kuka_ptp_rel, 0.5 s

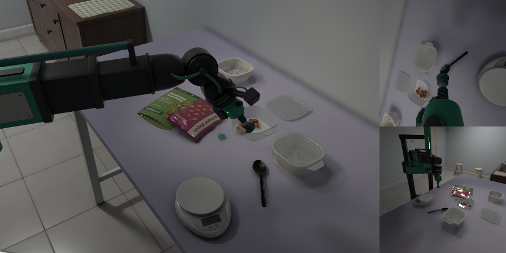R joints -22 93 81 81 -14 -57 -132, 762 251 167, 62 4 -78, -29 -92 -27, 40. Torso joints 530. Camera 749 -403 681, -15 77 -62, 98 19 0

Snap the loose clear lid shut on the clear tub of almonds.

PTP_REL {A1 -4.82, A2 -2.44, A3 37.4, A4 37.4, A5 5.73, A6 3.09, A7 4.32}
